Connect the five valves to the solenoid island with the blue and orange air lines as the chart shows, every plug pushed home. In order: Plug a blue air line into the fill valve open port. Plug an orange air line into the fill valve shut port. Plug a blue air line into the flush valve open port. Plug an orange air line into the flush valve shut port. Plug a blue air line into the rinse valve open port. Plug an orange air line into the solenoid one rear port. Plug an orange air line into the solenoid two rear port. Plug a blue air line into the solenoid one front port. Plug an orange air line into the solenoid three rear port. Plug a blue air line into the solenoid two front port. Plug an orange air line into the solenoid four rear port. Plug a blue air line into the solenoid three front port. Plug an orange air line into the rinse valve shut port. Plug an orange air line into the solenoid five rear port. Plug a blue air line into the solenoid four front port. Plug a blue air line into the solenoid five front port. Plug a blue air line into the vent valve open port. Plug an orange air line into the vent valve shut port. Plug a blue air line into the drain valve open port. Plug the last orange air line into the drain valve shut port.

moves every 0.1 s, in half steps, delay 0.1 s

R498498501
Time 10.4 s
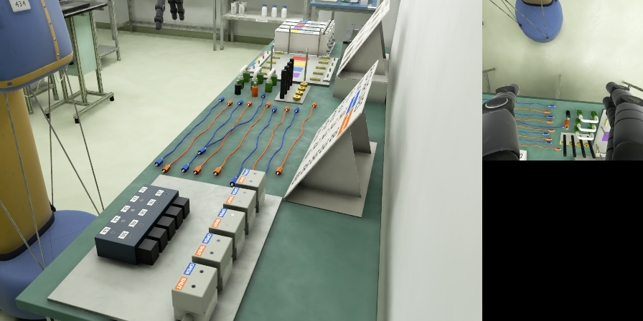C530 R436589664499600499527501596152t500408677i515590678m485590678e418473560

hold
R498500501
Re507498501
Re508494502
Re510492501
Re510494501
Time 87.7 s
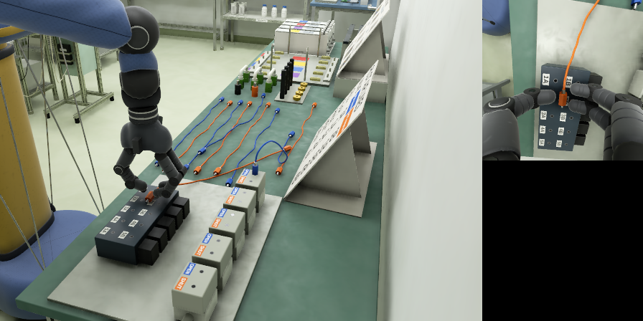C530 R450641455500600500597500476022t500477659i515521660m485521660e350518434

R499504503
hold
hold
Rt500504500i500495500m500496500
Rt500505500m500495500
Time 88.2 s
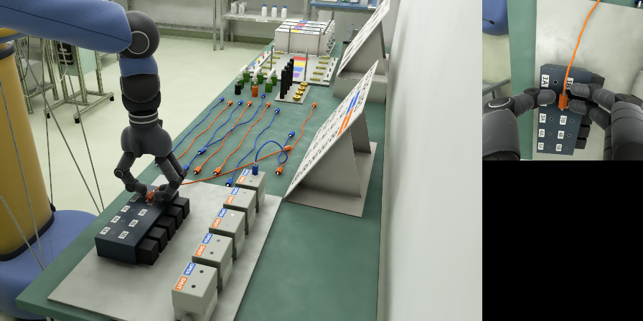C530 R451642455500600500597500476022t500477659i515521660m485521660e351518434

Rt500505500i500494500m500495500
Rt500504500i500494500m500495500
Rt500503500i500494500m500495500
Rt500503500i500494500m500495500
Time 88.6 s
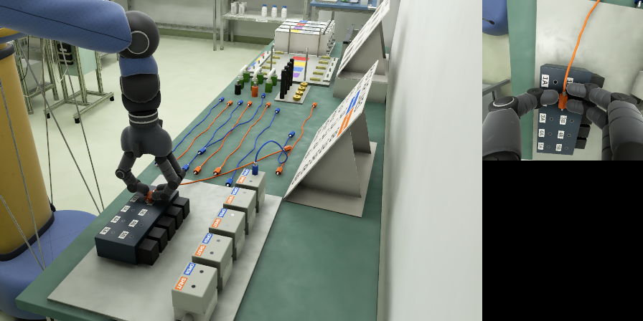C530 R451642455500600500597500476009t500483659i515514661m485515660e351518434

Rt500504500i500494500m500495500
Rt500499499i500494499m500500499
Ri500493499m500501499
Ri500493499
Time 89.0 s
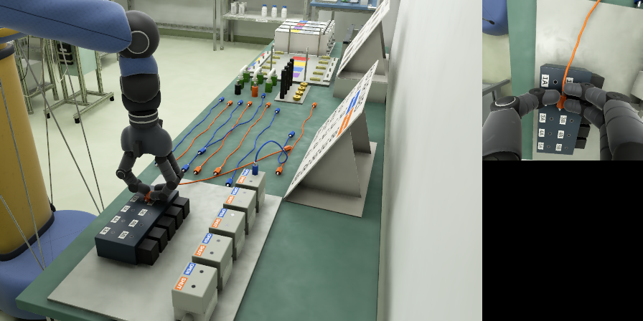C530 R451642455500600500597500476005t500483659i515509661m485513660e351518434

Rt500505498i500497498m500497499
Rm500496499
Ri500499497
R499492503t500505498i500497497m500496498
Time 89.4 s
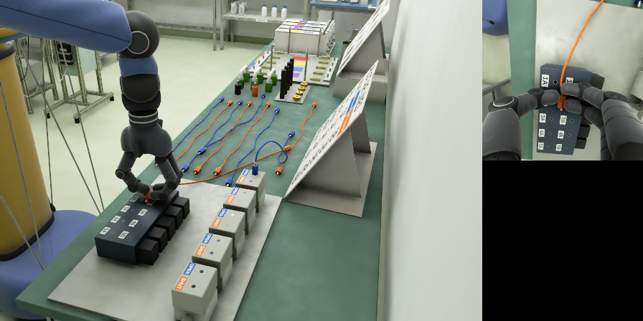C530 R451642455500600500597500476004t500484659i515508661m485513660e351518434

R499484503i500496497m500495498e503492501
R497476504t500505497
R497470504t500506497i500495497
R499472503i500494497m500494497
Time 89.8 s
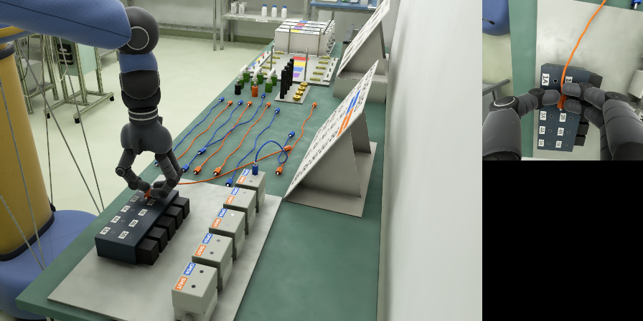C530 R450639455500600500597500476004t500484659i515508661m485513661e350516433

R499480503t500507497
R498488501t500507496i500494496
R498492501t500508496i500493496m500493497
hold
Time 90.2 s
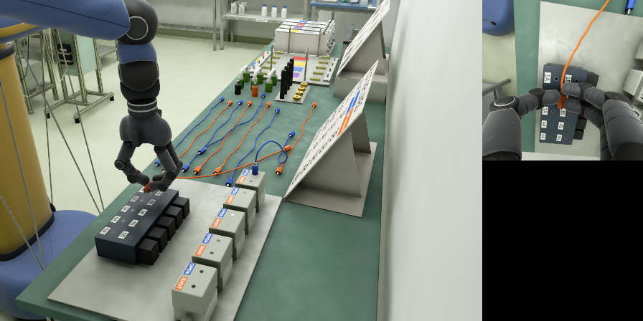C530 R451636455500600500597500476003t500485659i515508661m485513661e350515433

Rt500509495m500492496
Ri500492496m500491496
hold
Rt500510494i500491495m500490495
hold
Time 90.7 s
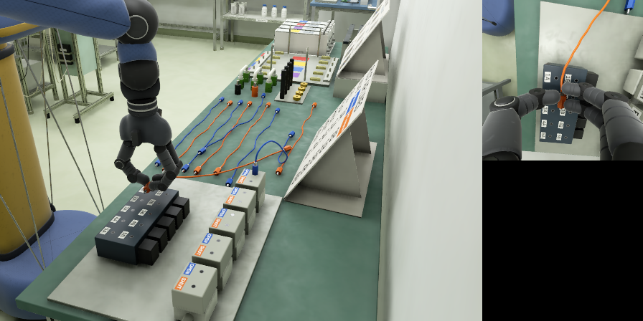C530 R451636455500600500597500476003t500485659i515507661m485513661e350515433

R504490503t500512493i500491494m500489494
R517474502501500497500
R536456503502504492500
R552444504507510487500t500513493i500490494m500488494
R563440502512518480500e491492496
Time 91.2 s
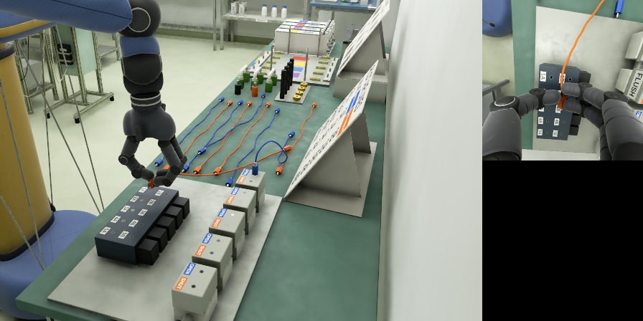C530 R456630455504600502597496474003t500485659i515507661m485513661e350513433

R567446502518526470500t500514492i500489493m500487493e467502486
R570452503523530463500e448514480
R565462503529534461500t500515491i500488493m500486493
R566466505533536459500
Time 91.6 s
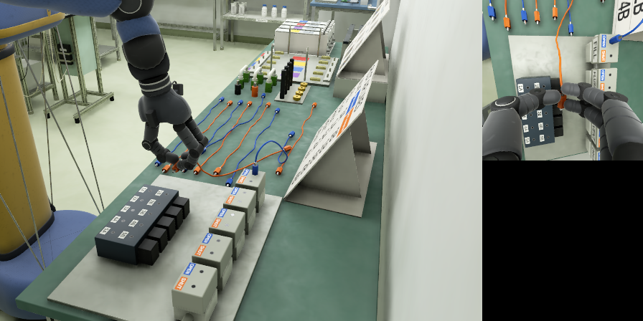C530 R472620455526596512587482455002t500485659i515507661m485513661e342514430

R563476507537536459500
R562478509540534460500t500516490i500487492m500485492
R560484510542532461500
R559488511545528462500t500517489i500487491m500484491e457554496
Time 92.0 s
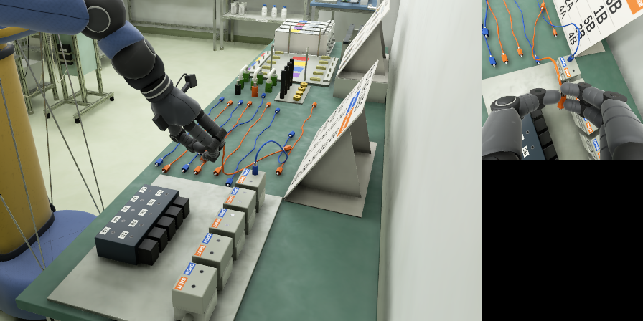C530 R487615457555580525566477429001t500486659i515506661m485513661e331524428

R556494511547524461500e464562501
R551500513546520459500t500518488i500486491m500483491e472572506
R543512513543516458500e484584513
R536520512542512459500e497592520
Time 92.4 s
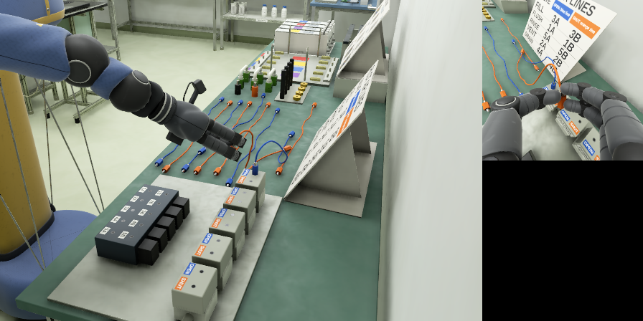C530 R500614460577552536548488413000t500486659i515504659m485514662e327537429

R527530512536508458500t500519487i500487491m500481489
R520536512529504457500
R512536509522502461500
R508532507517502468500
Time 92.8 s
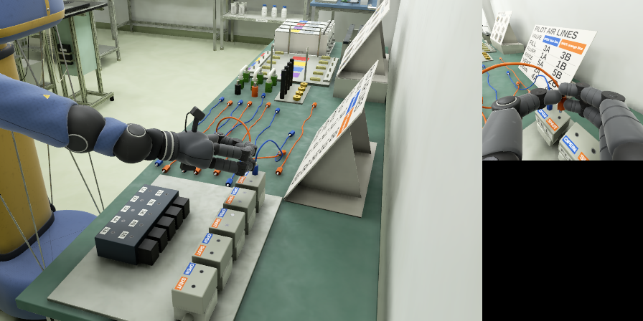C530 R507620462589520541543497410000t500487659i515503659m485513661e328556435

R504526507510502476500
R500520504508502485500
R497510504504502491500
R497506504502500495500
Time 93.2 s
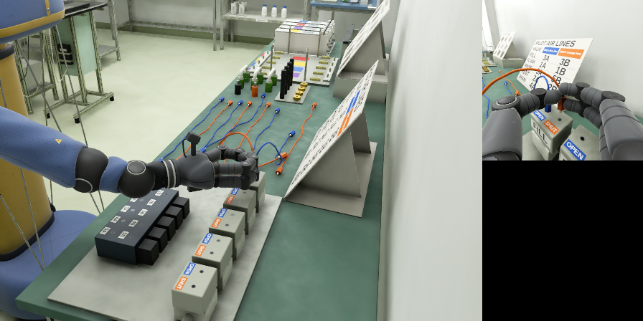C530 R508625462591504541542498409000t500487659i515503659m485513662e330566440

hold
R499500503
hold
hold
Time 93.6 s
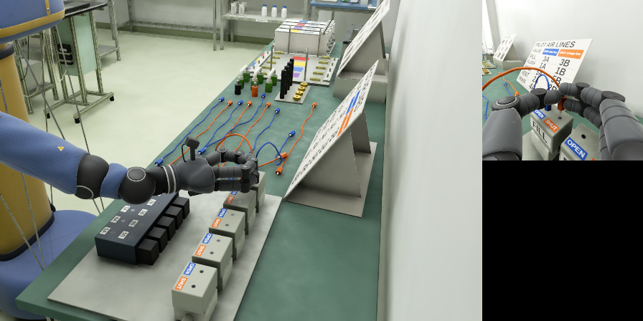C530 R508625462591502542542497409000t500487659i515503659m485513662e330567441

hold
hold
hold
hold
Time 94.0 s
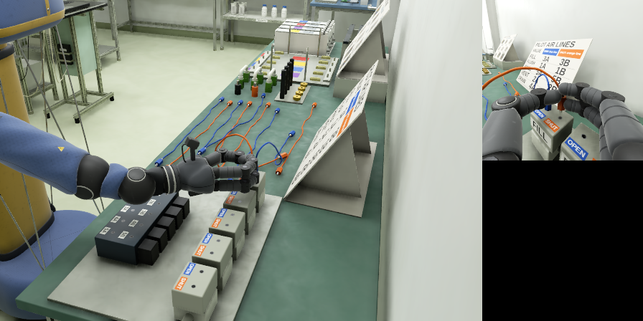C530 R508625462591502542542497409000t500487660i515503659m485513662e330567441

hold
hold
hold
R492504502499500494500
R489512501500500491500
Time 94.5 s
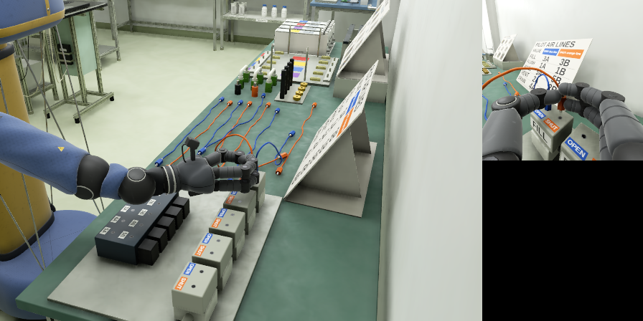C530 R508625462591502542542497409000t500487660i515502659m485513662e330568441

R492512502501500493500
R502504504
R506502506
R504502507
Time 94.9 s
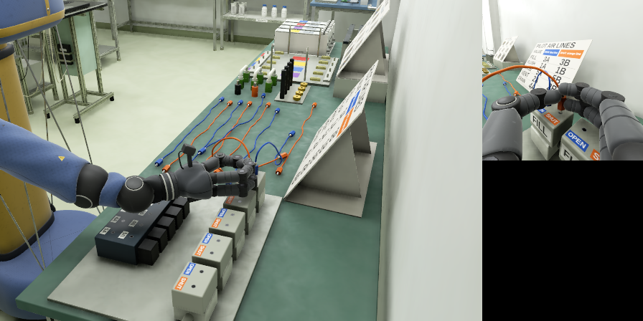C530 R507628462591498542542495409000t500486660i515502659m485513662e331571443

R500502504
R497504504
R496506502
R494510501
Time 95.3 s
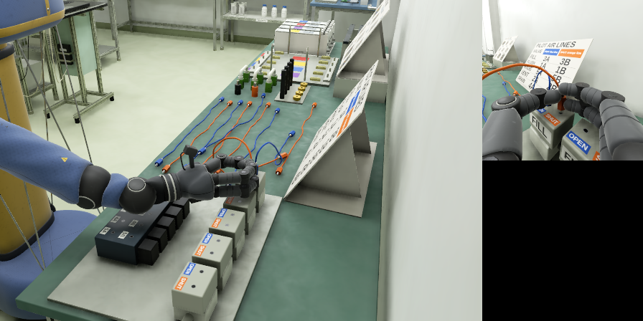C530 R508629462591498542541495409000t500486660i515502659m485513661e331572443

hold
hold
hold
R499510503
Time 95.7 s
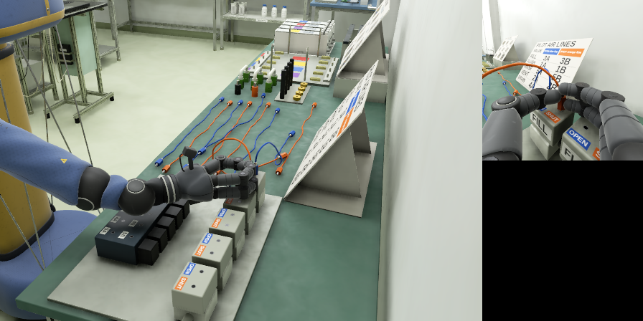C530 R507629462591498542541495409000t500486660i515502659m485513661e331572443

R499516503
R499520503
R499522503
R499522503
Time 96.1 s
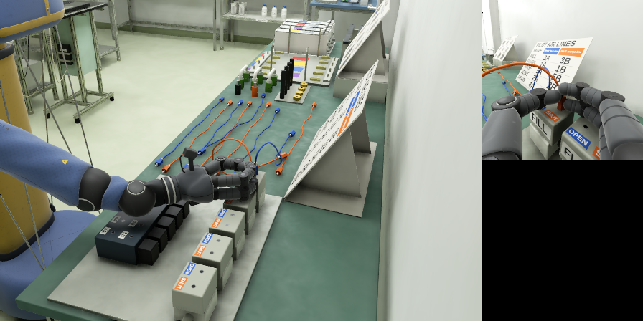C530 R507631462591498542542495409000t500486660i515502659m485513661e332574444

R501514502
R499508503
R499502503
R497500504
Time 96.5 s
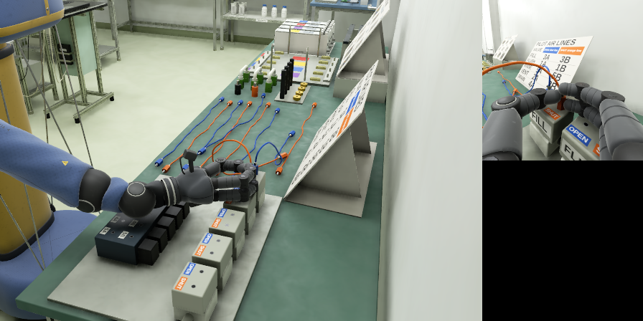C530 R507631462591498542542495409000t500486660i515502659m485513661e332573444

R497498504
hold
hold
Rt500517488i500490493m500484491
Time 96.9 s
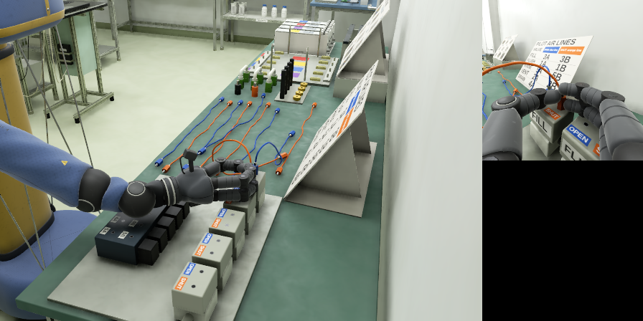C530 R507631462591498542542495409000t500486660i515502659m485513661e332573444

R497496504t500507494i500502497m500494495
Rt500495497i500515500m500506498
R499496503t500490499i500518501m500510499
Rt500489500i500517501m500510500
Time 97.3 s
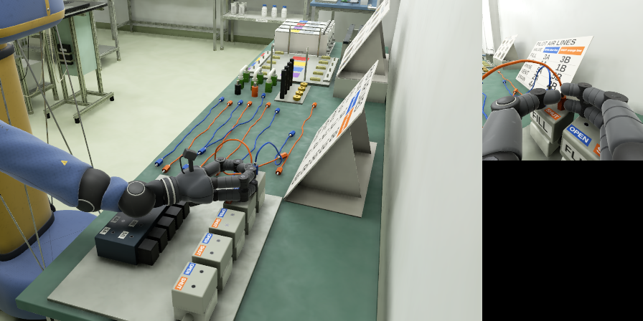C530 R507631462591498542542495409006t500484658i515511659m485515659e331573444

Rt500493501i500509501m500508501
Rt500498500i500503500m500505500
hold
Rm500499500
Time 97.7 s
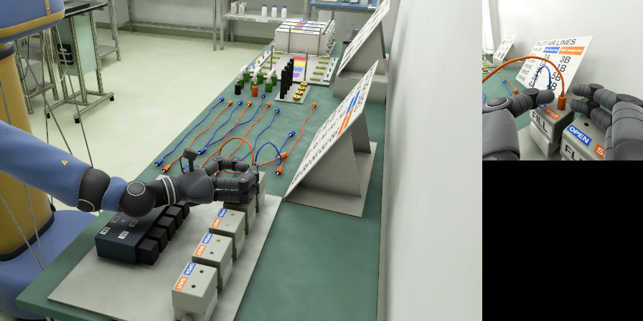C530 R507631462591498542541495409026t500475658i515523660m485525660e331573444

R497496504m500498500
Rm500497500
R497494504
R497494504
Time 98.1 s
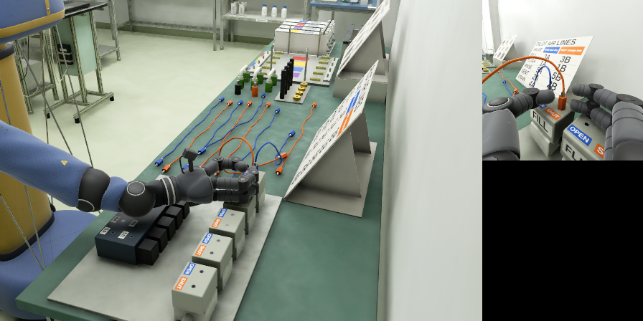C530 R507631462591498542541495409025t500476658i515523660m485523660e331573444

R495494503
R486492499
R472488490
R455480481
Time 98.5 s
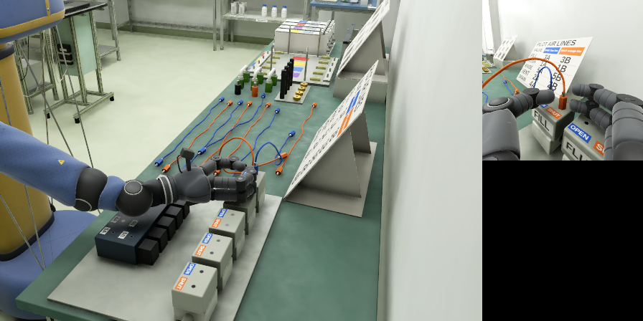C530 R504630461591498541541495409024t500476658i515523660m485522660e328572442

R439472476498500501500
R441456489486500508500
R464436513465498515500
R491426534446494518500e477402458
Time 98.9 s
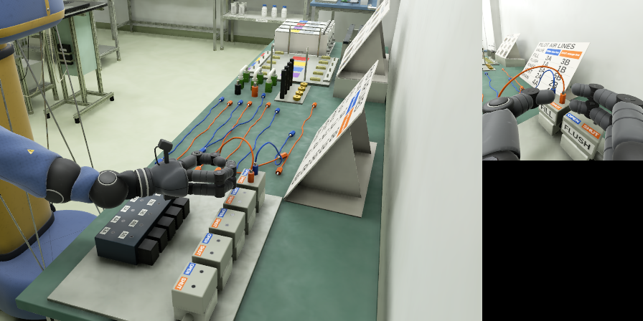C530 R494621459591508541541487410024t500476658i515523660m485522660e316559434

R512436548434490518500e497430474
R522450554432484517500e520450487
R526464552434480518500
R526470547436476517500
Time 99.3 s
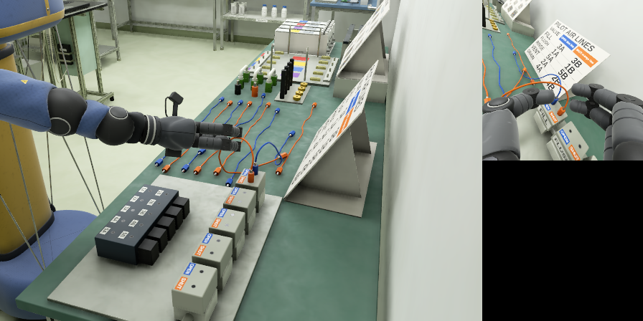C530 R498612469585537538553453429024t500476658i515523660m485522660e319546430

R526478547436472517500
R527482549433468516500
R528484551433462516500e599444514
R528486551434456518500
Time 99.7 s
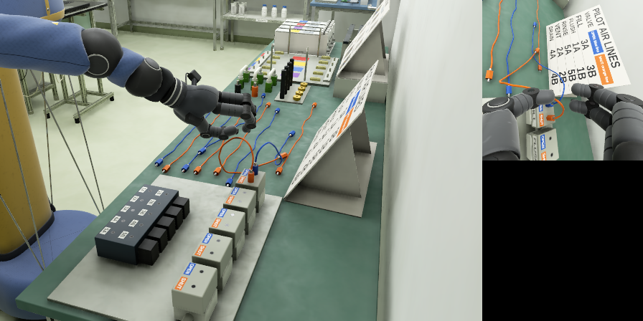C530 R503610478571562533570434472024t500476658i515523660m485522660e335535431

R528488551437450518500
R529492553438446520500
R529494553441442521500
R530494554443438522500e642430568
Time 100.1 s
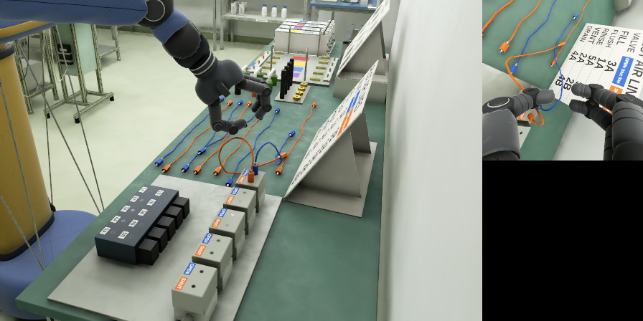C530 R509609488551583524577444531024t500476658i515523660m485522660e360523439

R532496555449436523500e646432584
R532496555454436525500e644436597
R531500556462436526500
R529504553468438524500
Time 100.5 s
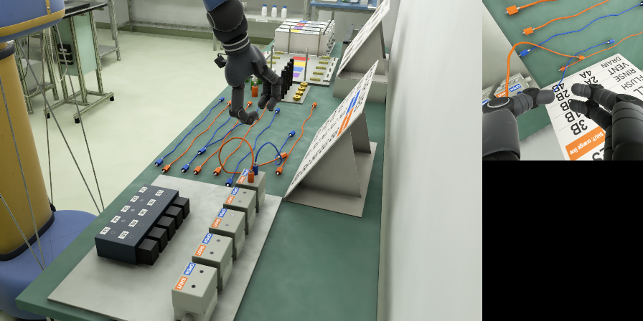C530 R515610498527595513556473579024t500476658i515523660m485522660e388510456

R530504554471440522500
R528510555476442522500
R530512554480442522500
R531520561483434519500
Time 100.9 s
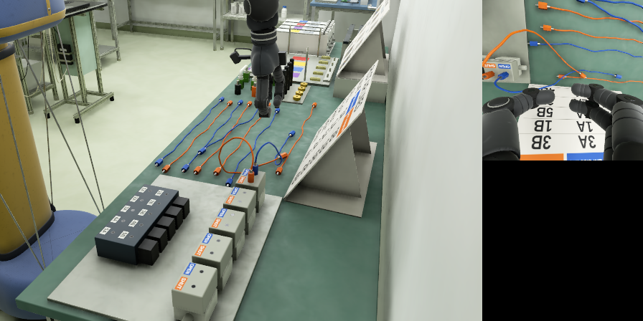C530 R521612508507600504517495598024t500476658i515523660m485522660e410503480

R536528569489424513500
R534544566492420507500
R529560557496420502500
R520574546497426499500
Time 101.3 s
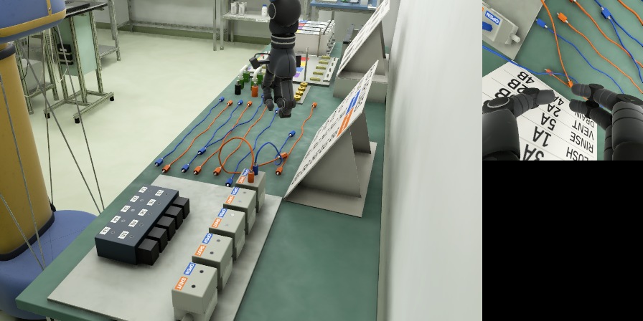C530 R528621521499600501460499592024t500476658i515523660m485522660e424505502

R515582535499434498500
R509582525499454498500
R504574516499478498500
R500554509499492498500
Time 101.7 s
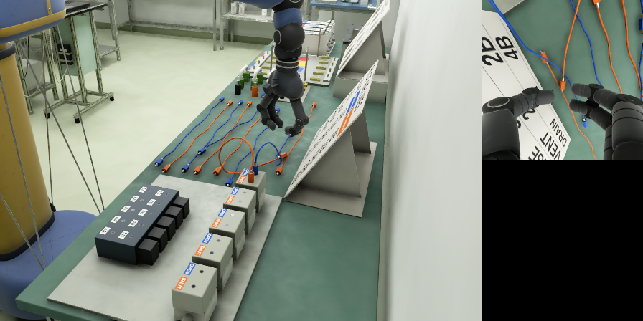C530 R531638526499600500431499573024t500476658i515523660m485522660e428514512

R498534505
R497520504
R496510502
R496502502
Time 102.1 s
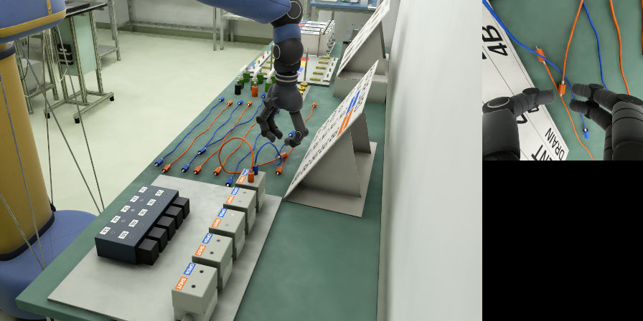C530 R531644526500600500430500572024t500476658i515523660m485522660e429518514

hold
hold
hold
R506514511500502500500m500499500
R513530516500504500500t500503499i500498499m500498499
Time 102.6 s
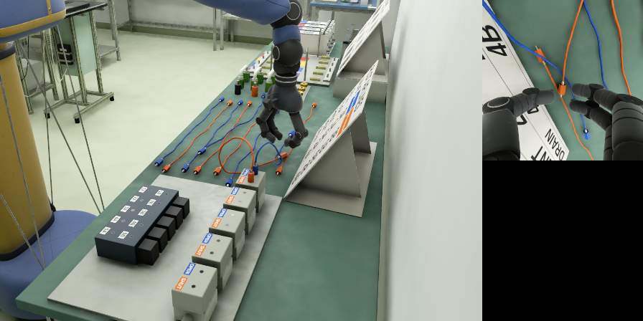C530 R531645526500600500431500572024t500476658i515523660m485522660e429520515

R508540514500504500500t500501500i500499500m500499500
R501538506t500503499i500497499m500497499
R496532500t500500501i500499501m500500501
R494522501499500498500
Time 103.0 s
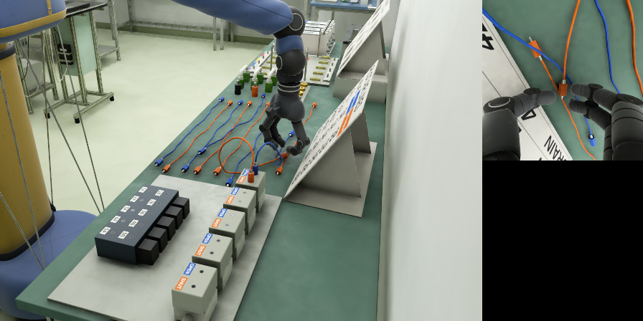C530 R533654528499600501432499573020t500478658i515521659m485520659e430527522

R496512502
R495506503t500499500m500501500
R496502505
hold
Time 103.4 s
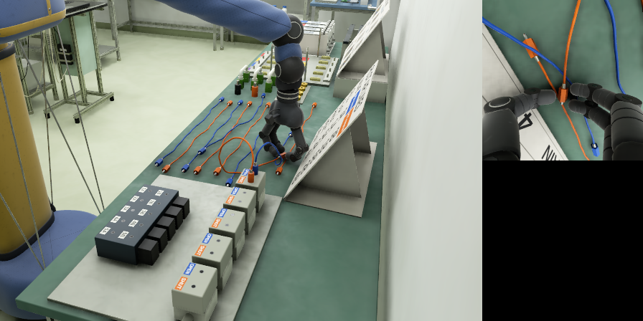C530 R533657528500600500432500573021t500477659i515521660m485521660e430529522

hold
Rt500504500i500495500m500496500
Rt500505500m500495500
Rt500505500i500494500m500495500
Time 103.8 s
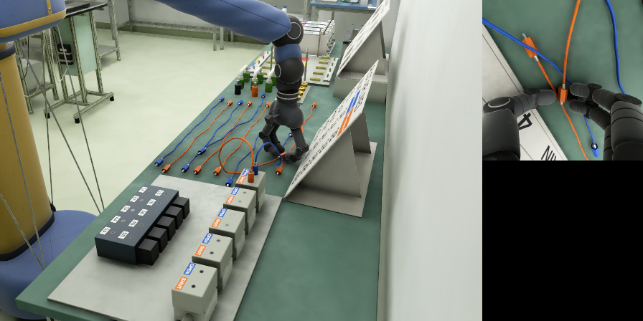C530 R533657528500600500432500573018t500479659i515519661m485520660e430529522

Rt500504500i500494500m500495500
Rt500503500i500494500m500495500
Rt500498500i500500499m500495500
Rt500500499i500498499m500499499
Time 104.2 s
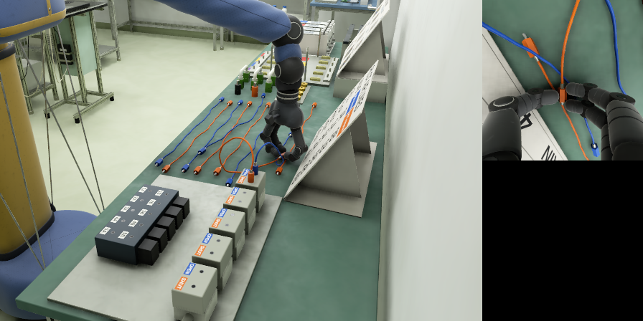C530 R533657528500600500432500573009t500482659i515514661m485514661e430529522

Rt500504498i500495498m500497498
Rt500508496i500493497m500495497
hold
Ri500494497
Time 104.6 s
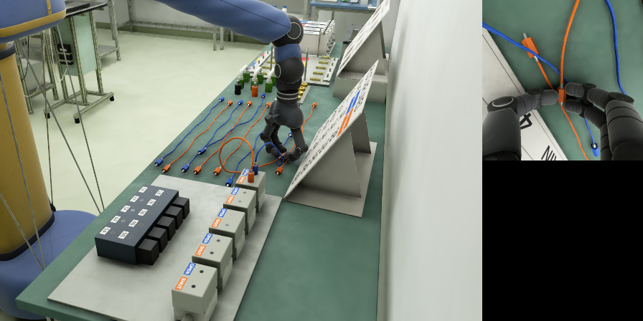C530 R533657528500600500432500573008t500483658i515512660m485513660e430529522

R496490502t500507497
R496484502
R496478502m500494497
R495474503i500493497
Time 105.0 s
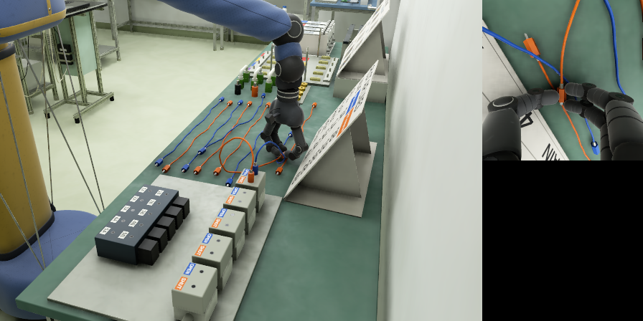C530 R534655528500600500432500573007t500483658i515513660m485513660e430527521

R494476501
R496482500t500507496
R496490502i500493496
Rt500508496m500493496
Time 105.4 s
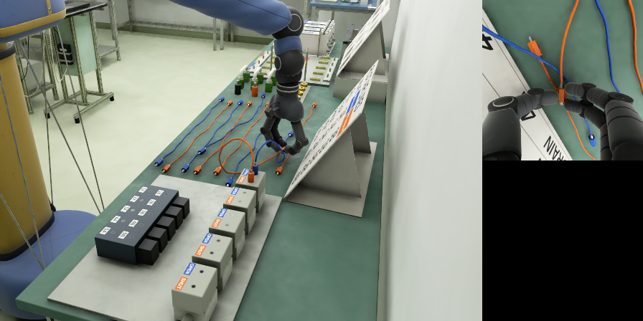C530 R533651528500600500432500573007t500483658i515512660m485513660e430524520

R495496503
hold
Ri500492496
hold
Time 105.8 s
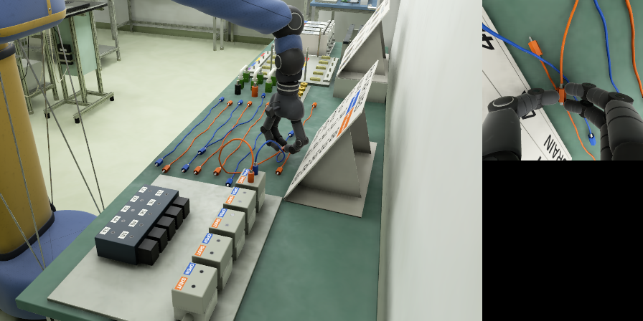C530 R533651528500600500432500573007t500483658i515512660m485513660e430524519

R497496504m500492496
R496492518500498500500
R494490535500494500500
R494486547500486500500
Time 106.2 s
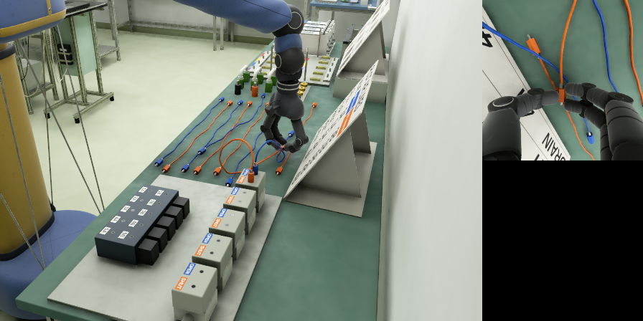C530 R533650532500600500431500572007t500483658i515512660m485513660e430523520

R493486554500478500500e512488530
R494488556500472500500
R496490555500468500500
R495494553500468500500
